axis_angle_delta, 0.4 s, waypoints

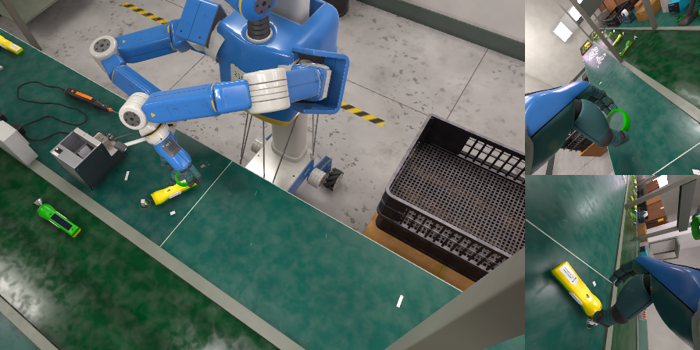R 489 -75 875, 42 -19 -89, 41 91 0, 65, tips 15 7 124, 21 87 125, 4 87 125. L 532 85 1063, 0 0 -100, 1 -100 0, 45, tips 15 -16 125, 21 -75 125, 4 -76 125. Base. Camera 839 637 2023, -39 -34 -86, -59 81 -5

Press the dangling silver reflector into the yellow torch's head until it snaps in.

right position: 1.3 0.8 -8.3; rotation: 0.09 0.14 0.99 1.1; gripper: 6.5; thumb: 0.0 0.0 0.0; index: 0.0 0.1 0.0; middle: 0.0 0.0 0.0
left position: 0.0 0.0 0.0; gripper: 3.0; thumb: 0.2 -2.1 -0.4; index: -0.1 1.3 -0.3; middle: 0.1 0.8 -0.2
base: 0.0 0.0 0.0
